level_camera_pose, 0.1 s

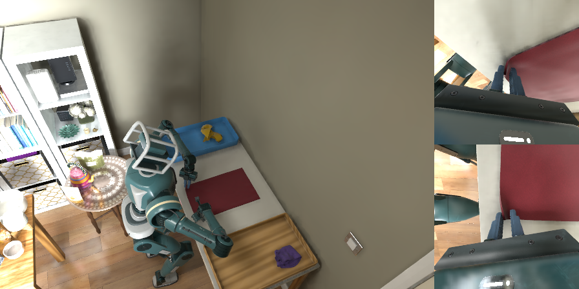R -39 1667 925, -16 95 27, 79 -4 61, 17. L -128 1667 1160, -11 95 -29, 94 0 -35, 13. Base. Camera 2451, 3 73 68, 100 -4 0
R490917481484595527579496561017 L468917540489595471594500465013 B500500500

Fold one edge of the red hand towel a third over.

R490917481484595526579497561026 L467917540489595471594500465026
